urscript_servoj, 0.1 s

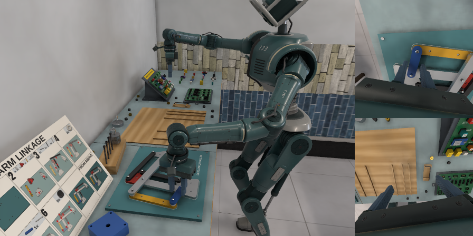R joints 89 43 -76 80 -93 103 -143, 537 -265 240, 0 0 -100, 0 -100 0, 110. L joints 48 54 -38 58 -118 90 -123, 500 530 53, 0 0 -100, 90 -43 0, 32. Torso joints 428. Base. Camera 496 1253 652, 0 -91 -42, -100 0 -1
servoj([1.5454, 0.7445, -1.3178, 1.3964, -1.6314, 1.7995, -2.4989]) # right
rq_move(0) # right
servoj([0.8442, 0.9446, -0.6619, 1.0044, -2.0556, 1.5777, -2.1463]) # left
rq_move(181) # left
set_torso([0.428])
set_base([0.000, 0.000, 0.0000])

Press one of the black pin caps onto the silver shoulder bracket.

servoj([0.8093, 0.9861, -0.6586, 1.1662, -2.0229, 1.6276, -2.0908]) # left
set_base([0.000, 0.000, -0.0003])
